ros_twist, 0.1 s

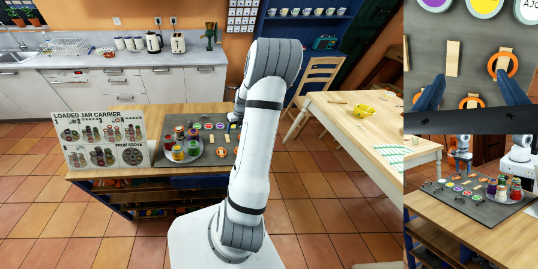R 505 -229 88, 0 1 -100, -6 -100 -1, 72. Camera 0 127 686, 65 -20 -73, -29 -96 0

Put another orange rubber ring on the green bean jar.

twist: {linear: {x: -0.039, y: -0.149, z: -0.045}, angular: {x: 0.00, y: 0.00, z: 0.00}}
gripper: {position: 0.072}
